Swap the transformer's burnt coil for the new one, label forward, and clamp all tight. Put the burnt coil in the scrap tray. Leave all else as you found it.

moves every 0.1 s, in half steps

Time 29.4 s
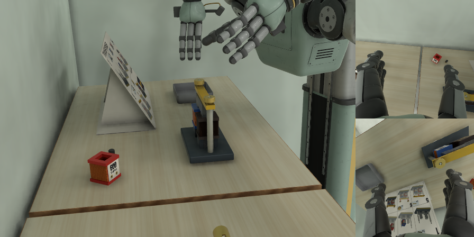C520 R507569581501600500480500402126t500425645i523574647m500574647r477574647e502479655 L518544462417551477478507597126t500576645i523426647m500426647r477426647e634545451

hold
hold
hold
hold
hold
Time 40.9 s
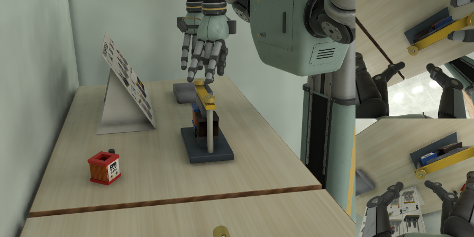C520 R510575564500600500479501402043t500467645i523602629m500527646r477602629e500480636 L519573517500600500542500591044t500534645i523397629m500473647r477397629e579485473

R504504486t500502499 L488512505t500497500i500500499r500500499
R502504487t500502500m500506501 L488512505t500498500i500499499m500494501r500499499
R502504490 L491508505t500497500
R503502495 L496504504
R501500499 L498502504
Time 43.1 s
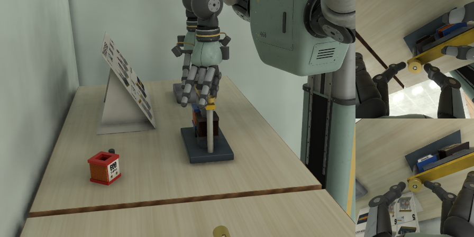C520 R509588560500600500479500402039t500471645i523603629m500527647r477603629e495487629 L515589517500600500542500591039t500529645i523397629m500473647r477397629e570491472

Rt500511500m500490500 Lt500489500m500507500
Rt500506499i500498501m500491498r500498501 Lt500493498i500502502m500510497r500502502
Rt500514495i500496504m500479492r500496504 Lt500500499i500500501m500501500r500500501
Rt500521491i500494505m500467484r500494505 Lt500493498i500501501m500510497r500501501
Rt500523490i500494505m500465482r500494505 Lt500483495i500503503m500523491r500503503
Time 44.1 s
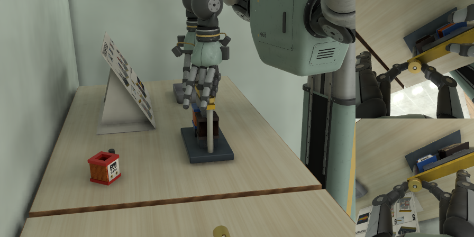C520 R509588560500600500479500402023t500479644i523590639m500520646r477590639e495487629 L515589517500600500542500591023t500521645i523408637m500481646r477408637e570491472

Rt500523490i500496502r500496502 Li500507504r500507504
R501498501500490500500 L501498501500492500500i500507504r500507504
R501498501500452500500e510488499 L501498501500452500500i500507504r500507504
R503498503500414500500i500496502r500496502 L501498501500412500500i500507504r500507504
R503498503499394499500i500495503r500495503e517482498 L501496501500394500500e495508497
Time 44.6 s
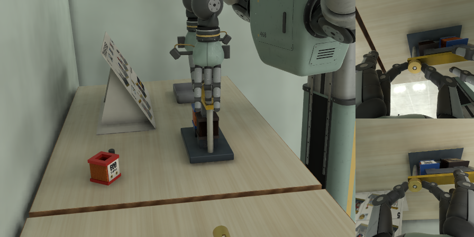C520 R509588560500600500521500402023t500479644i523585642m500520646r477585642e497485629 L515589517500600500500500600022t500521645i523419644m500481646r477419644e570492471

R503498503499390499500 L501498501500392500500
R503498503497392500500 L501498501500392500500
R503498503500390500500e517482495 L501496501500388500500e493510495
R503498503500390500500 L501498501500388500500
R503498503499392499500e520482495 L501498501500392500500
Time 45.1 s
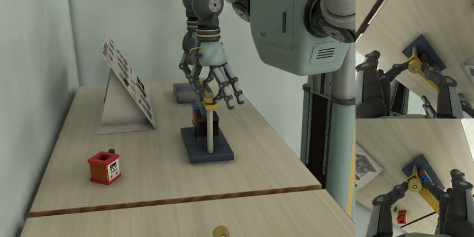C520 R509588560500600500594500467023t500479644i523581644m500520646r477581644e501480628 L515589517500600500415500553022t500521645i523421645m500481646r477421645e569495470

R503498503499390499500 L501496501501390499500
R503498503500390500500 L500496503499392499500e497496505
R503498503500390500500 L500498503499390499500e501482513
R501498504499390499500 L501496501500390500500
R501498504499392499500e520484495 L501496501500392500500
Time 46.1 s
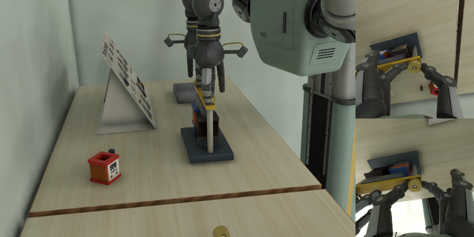C520 R509587560500600500498500600023t500479644i523581644m500519646r477581644e513471625 L516589517500600500480500402022t500520644i523421645m500481646r477421645e569495469

R501498504499390499500 L500498503500390497500
R501498504497390500500e497502500 L500496503500390497500e496502501
R501498504497392500500e497502500 L501496501500390500500e503490506
R501498504499390499500t500518493m500472488e499502499 L501498501499390501500t500482492i500501500m500528487r500501500e503490506
R501498504500392500500t500506498m500490497e494504500 L500498503500392500500t500494498m500510497
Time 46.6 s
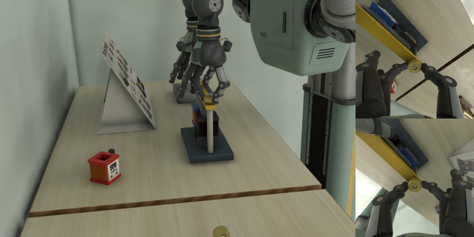C520 R509587560500600500409500541023t500479644i523581644m500520646r477581644e513471626 L516588517500600500580500440023t500521644i523421645m500481646r477421645e569495470

R501498504500398500500t500499500m500500501 L500496503500398500500t500501500i500499500m500500501r500499500
R501500504499436499500m500501500 L501498501500436500500i500499500m500499500r500499500
Rt500499500 L501498501500478500500
Rm500500499 Lt500500499m500499499
R500498503500500500500t500498500m500502500 Lt500502500m500498500
R501498501t500497500m500502500 L501498501500500500500t500503500m500497500
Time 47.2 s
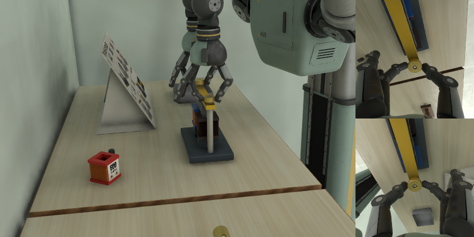C520 R509587560500600500400500504029t500476644i523581644m500522646r477581644e513471626 L515588517500600500597500474028t500524645i523420645m500478646r477420645e569496469

Lt500503500
Ri500501499r500501499
Ri500511493m500501500r500511493 Li500489494r500489494
Ri500513492m500501500r500513492 Li500483490m500499500r500483490
R501500504500506500500t500499500i500513491m500501500r500513491 L501498504500506500500i500484489r500484489
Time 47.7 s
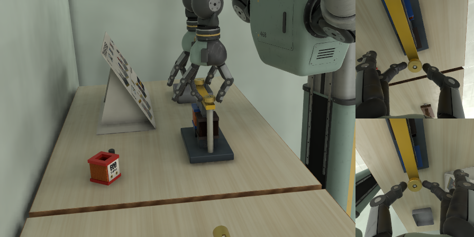C520 R509587560500600500400500504033t500474645i523589640m500524646r477589640e513471626 L515588517500600500597500475034t500526645i523412640m500475647r477412640e569496469

R501500504500542500500i500512491m500501500r500512491 L501498504500542500500i500488491r500488491
R501498501500584500500i500509493r500509493 L503500503499584501500i500492493r500492493
R501498501501604501500i500507495r500507495 L501500501499604501500i500494495r500494495e501488507
R501498501501610501500 L501498501499610501500
R501498501501612501500i500501499r500501499e481514503 L503498503500610500500
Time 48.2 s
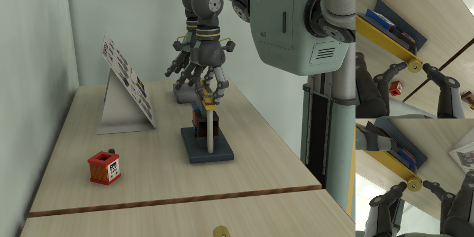C520 R509587560501600500428500569034t500473645i523602629m500525647r477602629e507475627 L515588517500600500555500417034t500527645i523398630m500475647r477398630e569494470

R501500501501610501500 L503498503500610500500
R501500501501610501500i500501499r500501499 L501498501499612501500e502486509
R501498501501610501500i500503497r500503497 L501500501499610501500
R501498501501610501500 L501500504500610500500e501488510
R503500503501608501500e483516502 L503498503500608500500
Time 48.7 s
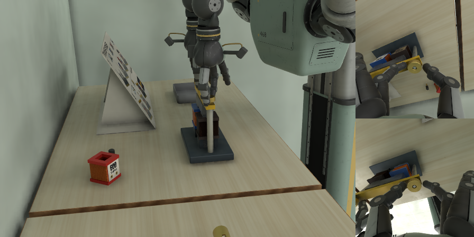C520 R509587560500600500522500598034t500473645i523600631m500525647r477600631e502479628 L516589517500600500458500409034t500527645i523398629m500475647r477398629e570491472

R503498503501610501500 L501498501499610501500
R501498501501610501500 L501498501499610501500
R501498501501612501500e482518500 L503500503500612500500e502488509
R501500501501610501500 L503498503500612500500
R501498501500612500500e484516501 L503498503499612501500
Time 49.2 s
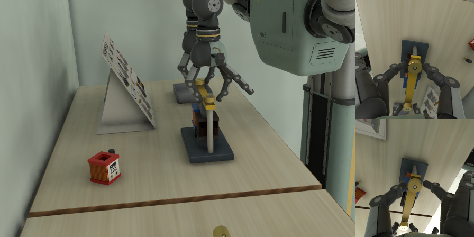C520 R509587560500600500595500531034t500473645i523600631m500525647r477600631e498484629 L516589517500600500400500491034t500527645i523398629m500475647r477398629e571488474

R501500501500610500500 L501498501500610503500
R501498501501608501500 L501500501500608500500e502488511
R501500501501612501500 L501500501500612500500
R501498501501610501500e487516501 L503498503499610501500
R501498504500610500500t500501500i500502498m500499500r500502498 L503498503499610501500t500499500m500502500e496506496
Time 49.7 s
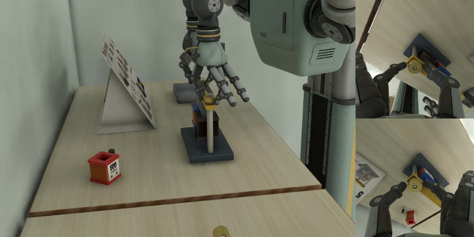C520 R509587560500600500582500443034t500473645i523600631m500525647r477600631e494489629 L516589517500600500433500574034t500527645i523398629m500475647r477398629e572485477

R503498503500610500500t500504500m500495500 L503498503500610500500t500496500m500505500
R501500501503606500500 L501500501500606500500m500505500
R500500500501568501500t500504500m500495500 L501500501500568500500t500496500m500505500
R501498501500524500500t500504500m500499500 L501498501500524500500t500496500m500501500
R503498503t500504501 Lt500496499i500501501m500508498r500501501
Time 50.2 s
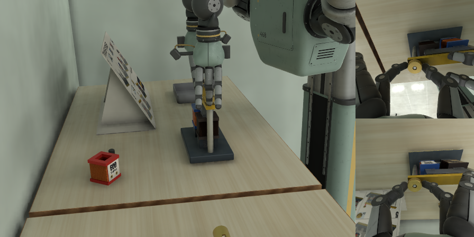C520 R509587560500600500515500401027t500477645i523600632m500522647r477600632e491492629 L516589517500600500507500600028t500524645i523398629m500478647r477398629e572486476

R503498503500492500500t500504499i500502498m500491497r500502498e504494499 L503498503500492500500t500490497i500505504m500517494r500505504
R503498503500456500500t500509496i500499501m500481493r500499500e509488498 L503498503500456500500t500485494i500506505m500525489r500506505
R501498501497414500500t500514494i500496503m500474489r500496503 L501498501500416500500i500506505r500506505
R503498503497396500500i500494505r500495504e511484501 L501498501500396500500t500485495i500506505m500525490r500506505e496510493
R503498503500390500500t500515495i500493505m500476490r500496503 L500496503500390500500t500484494i500506505r500506505
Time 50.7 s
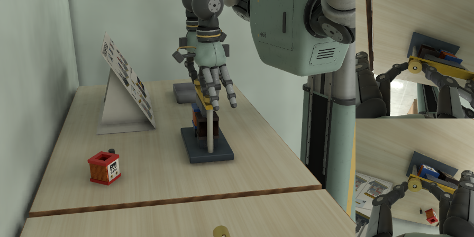C520 R509587560500600500561499421023t500479644i523596635m500520646r477593637e493489629 L516589517500600500457500590024t500522644i523404635m500481646r477404635e572487475

R503498503500388500500i500493505r500497502 L501496501500388500500i500507505r500507505
R501498504499392499500e514482501 L501498501500390500500i500506504m500524490r500506504e493512493
R501498504499390499500i500495503r500499500 L501496501500388500500
R501498504499390499500 L501496501500390500500i500504502r500504502
R501498504499388499500i500496502r500502499e516484499 L501498501500390500500e493510495
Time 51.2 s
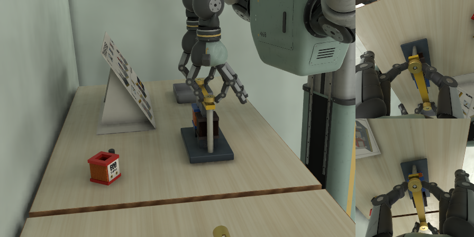C520 R509587560500600500599500512023t500479644i523587641m500520646r477585642e497485629 L516589517499600500400499510024t500522644i523412641m500481646r477412641e571491472

R501498504499390499500i500496502 L501498501499390499500i500504502r500504502
R501498504499390501500 L501496501500388497500i500505502r500505502
R501498504499390501500i500496502e519482497 L501498501501388499500e496512493
R501498504499390499500 L503496500500388500500i500505502r500505502
R501498504499390499500i500496502e520482498 L503496500500390500500i500504502r500504502
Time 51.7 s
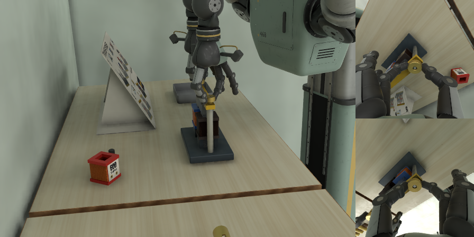C520 R510587560500600500541500591023t500479645i523582643m500519646r477588641e501480628 L516589517500600500441500420024t500522644i523419644m500481646r477419644e570493470

R501498504499390499500 L501498501500390500500
R501498504500388500500 L504496502500388500500e494508500
R500498503500390500500 L504496502501390499500
R500498503499390499500e522484494 L504496502501390499500
R501498504499390499500 L503498503500390497500e498492507
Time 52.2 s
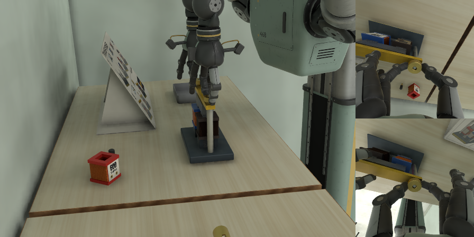C520 R509587560500600500451500587023t500478645i523580645m500519646r477588641e507475627 L516589517499600501529501404024t500522644i523422645m500480647r477422645e569497468

R501498504497392500500t500512496i500499500m500481493 L503498503499392499500t500488496m500520492e501484510
R501498504497390500500t500505499m500493498 L503496503500390500500t500495499m500508498
R500498503499396499500t500499500i500501500m500500501r500501500 L503496503501396499500t500501500m500500501e496508496
R501500501500430500500i500501500m500501500 L504498502501430499500m500499500
R503500503500472500500t500499500 L503498503500472500500
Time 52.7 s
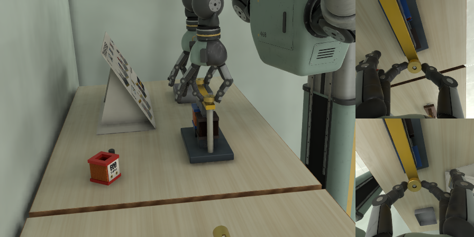C520 R509587560500600500400500506027t500477645i523580645m500521647r477588641e513471626 L516588517500600501596500473027t500523645i523422645m500478648r477422645e569496469

Rm500501499 Lt500501500m500500499
Rt500497499m500502499r500499501 Lt500503500m500499499
Rt500496500m500503500r500500501 Lt500504500m500498499
R501498501r500499501 Lt500503500
R501498501500506500500t500498500i500509495r500505496 L501498501500506500500t500501500i500494497m500497500r500494497
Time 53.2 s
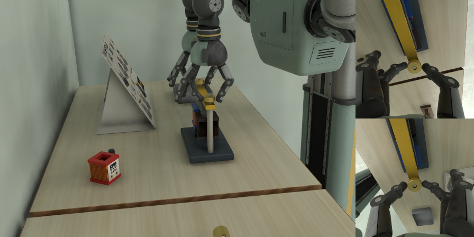C520 R509587560500600500400500504032t500474645i523580645m500524646r477588641e513471626 L516588517500600500597500475032t500526645i523422645m500476646r477422645e569496469

R501498501500542500500i500516490r500506496 L501498501499542501500t500501500i500486492m500498500r500486492
R501498501500584500500i500517489m500501500r500511492e483512505 L501498501499584501500i500484491r500484491e500492508
R500498503501606501500i500512492r500510492 L501498504499606501500i500484490r500484490
R501500504501610501500i500509493r500506495 L501498504500610500500i500488492r500488492e500488508
R503500503501612501500r500504497 L501500501500612500500i500492493r500492493
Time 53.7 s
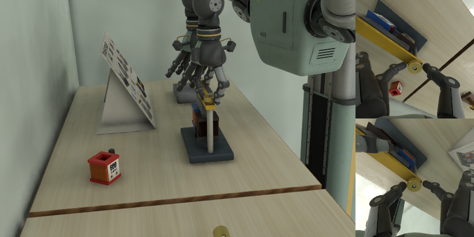C520 R509587560501600500428500569034t500473645i523599632m500525646r477596635e508474627 L516588517500600500556500417035t500527645i523402633m500474646r477402633e570494470

R501498501501610501500i500503497 L501500501499610501500
R501498501501610501500i500502498r500505496e481516503 L501500501499612501500i500496496r500496496e501488510
R501498501501608501500 L501498501499610501500i500498498r500498498
R503498503501610501500i500503497r500504496 L503496503499610501500
R501500501501612501500r500503497e482518500 L503498503500612500500e501488510
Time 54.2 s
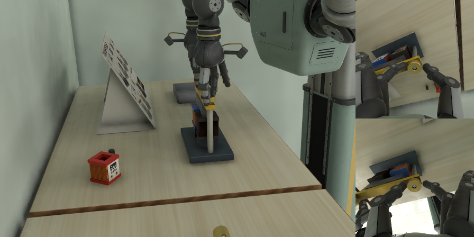C520 R509587560500600500522500598035t500473645i523600631m500525646r477600632e502479629 L516588517500600500458500409035t500527645i523402634m500474646r477402634e571491472

R501500501501612501500r500503497 L501498501500610500500i500495496r500495496
R501500501501610501500 L501498501499608501500
R501498501501610501500e482518500 L503498503499612501500e502486511
R501498501501610501500 L503500503500612500500
R503498503501610501500 L503498503500610500500i500498498r500498498
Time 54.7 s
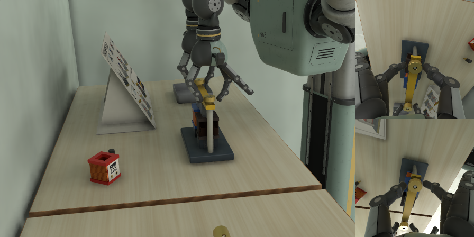C520 R509587560500600500591500541035t500473645i523600631m500525646r477599632e498484629 L516588517500600500402500480035t500527645i523399631m500474646r477399631e572487474

R503500503500610500500r500504496e484518501 L501498501499610501500e502488511
R501498501500612500500 L501498501499612501500
R501498501501612501500 L500498503501612501500i500498498r500498498
R501498501501610501500e486516496 L501500501500610500500e496506496
R501500501501610501500t500501500i500502498m500499500r500503497 L501498501499610501500t500499500i500498498m500501500r500498498
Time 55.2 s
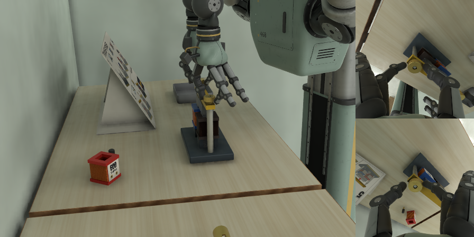C520 R509587560500600500575500434035t500473645i523600631m500525646r477600632e493488629 L516588517500600500441500581035t500527645i523399631m500474646r477399631e572486476

R501500501500610500500t500504500m500495500 L501498501499608501500t500496500m500504500
R503500503500606500500e489516499 L503498503500606500500m500505500
R503498503500566500500t500504500i500503497m500495500 L503498503500568500500t500496500
Rt500504500m500499500 Lt500496500m500505500
Rt500504500m500500499 Lt500496500m500499500
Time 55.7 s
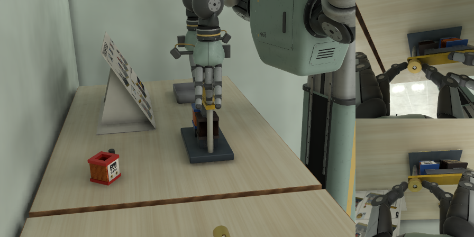C520 R509587560500600500514500401028t500477645i523599632m500522647r477599632e491491629 L516588517500600500508500600027t500523645i523400632m500478647r477400632e572485477

R500498503500492500500t500502500m500495499 L501500501500492500500t500496499i500498498m500507498r500498498
R501498501500456500500t500507497i500501499m500485495r500501499 L501500501500456500500t500491497i500501501m500516494r500501501
R501498501500416500500t500512495i500498502m500476491r500498502 L501498501500414500500t500485494i500504503m500525489r500504503e495508494
R501500501500396500500t500515494i500495504m500474489r500495504 L501498501500394500500i500506505m500524490r500506505
R501498501499388499500i500494505m500476490r500494504e516482499 L501498501500388500500t500485495i500507505r500507505
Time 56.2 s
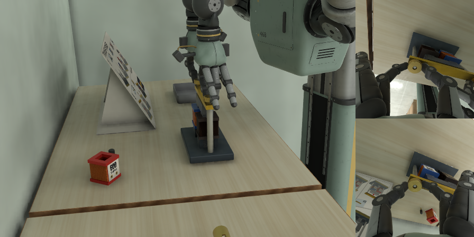C520 R509587560500600500562500421024t500479644i523596635m500520646r477596635e493489629 L516589517500600500456500590024t500522644i523404635m500480646r477404635e572486475

R501498504499390499500i500494504r500494504 L501498501500390500500t500485494i500507505m500523491r500507505e496512493
R501498504497390500500i500495503r500494504 L501498501500390500500
R501498501497390500500i500497502r500493504 L501498501501390499500i500506504r500506504
R501498501500388500500r500493504e516482497 L501498501501388499500e493512493
R503498503500390500500 L501498501500390500500
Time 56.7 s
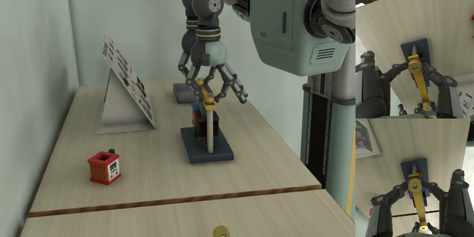C520 R509587560500600500599500513024t500479644i523586642m500520646r477586641e497485629 L516589517500600501400500509024t500521644i523413641m500480646r477413641e571490473

R501498504499390499500r500495503e517482498 L503496500499390499500
R501498504499390499500 L503498500500390497500
R503498503497390500500 L503498503500390500500e495510494
R503498503497390500500 L504496502500390500500
R501498504500390500500e520482495 L504496502500390500500
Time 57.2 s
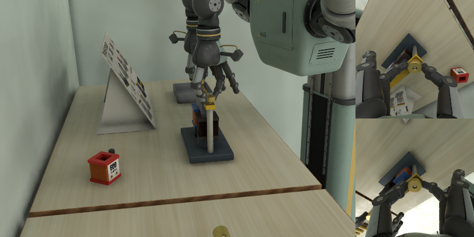C520 R509587560500600500541500591023t500479644i523587642m500520646r477581644e501480629 L516588517499600500440500420024t500521644i523414642m500480646r477414642e570493471

R501498504500390500500 L504498502501390499500
R503498503499392499500 L504498502501390499500e495508497
R501498504499390499500 L503498503500390497500
R501498504497390500500e523482493 L503496503499390499500
R501498504497390500500 L504496502500388500500e497508497
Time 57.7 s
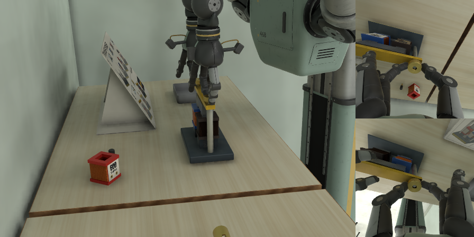C520 R509587560500600500443500582023t500478644i523587641m500519646r477581644e507475627 L515588517500600500538500407024t500521644i523414642m500480646r477414642e569495469

R501498504499390499500t500512496i500502499m500482493 L504498502500390500500t500488496m500519493e503492506
R501498504499388499500t500505499i500501500m500493498 L503498503501390499500t500496499m500508498e503490506
R501498504497396500500t500499500m500500501 L503496503501396499500t500501500m500501500
R503500503500432500500m500501500 L503498503500430500500m500500499
R503500503500472500500 Lt500501500m500500499
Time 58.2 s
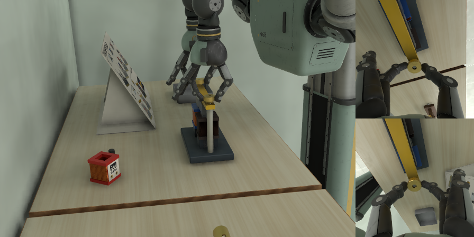C520 R509587560500600500400500506027t500477645i523586642m500521647r477581644e512472626 L516588517500600500596500473027t500523644i523414642m500478647r477414642e569495469

Rt500499499m500501499 Lt500501500
Rt500497500i500502499m500502500r500501499 L501498504500500500500t500503500m500499500
Rt500497500m500503500 Lt500503500m500498500
R501498501500506500500m500502500 L501498501500506500500
R501498501500542500500i500507495m500502500r500510494 L501498501500542500500i500496497r500496497
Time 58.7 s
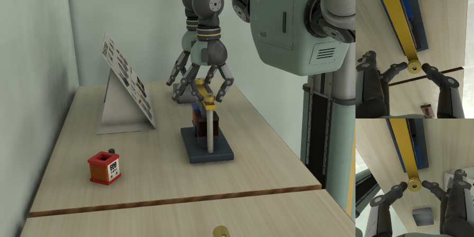C520 R509587560500600500400500505032t500474644i523588641m500524646r477582643e512472626 L516588517500600500596500473032t500525644i523414642m500476646r477414642e569495469

R501498501501584501500i500511492r500515491 L501498501500584500500t500501500i500491494r500491494e501490507
R500498503501606501500i500510492m500501500r500515490 L500498503499604501500i500487491m500499500r500487491
R501498501501612501500i500507494r500512491e479516503 L501498501499612501500t500501500e502486509
R501500501501610501500i500504496r500505496 L503498503499612501500i500494495r500494495
R503500503501610501500i500503497r500503498e480516502 L503498503500610500500i500496497r500496497e502488509
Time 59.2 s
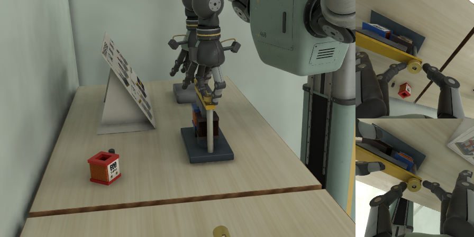C520 R509587560500600500443500582034t500474644i523596635m500525646r477598634e507476627 L516588517500600500537500407034t500526645i523403634m500475646r477403634e570492471

R503498503501610501500r500504496 L501498501500610500500i500496496r500496496
R501498501501610501500r500504497 L501498501499610501500
R501500501501610501500e480516502 L501500504499610501500i500497497r500497497e501488510
R501500501501610501500 L501498504500610500500
R503498503501610501500 L501498501500610500500
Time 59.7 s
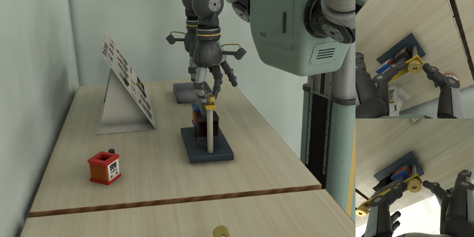C520 R509587560500600500542500591034t500474644i523595636m500525646r477602630e501480628 L516588517500600500439500421034t500527645i523398630m500475646r477398630e571489473

R501498501501610501500e481518503 L501498501500610500500e502488509
R501498501501608501500 L501498501499608501500
R501500501501610501500e484516501 L501498501500610503500e502484511
R501498501501610501500 L503500503500610500500
R501498501501610501500 L503498503499610501500
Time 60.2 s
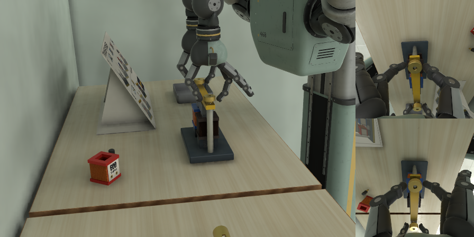C520 R509587560500600500599500512034t500474644i523595636m500525646r477602629e497484629 L516588517500600500401500510034t500527645i523398629m500475646r477398629e572486476

R501500501500612500500e484518501 L501498501499612501500
R501500501500612500500 L501498501500612500500e497504497
R503498503501610501500 L503498503500610500500
R501498501501610501500i500508493m500499500 L501500501501610501500m500501500
R501498501501610501500t500504500m500496500e486518499 L501500501500610503500t500496500m500504500
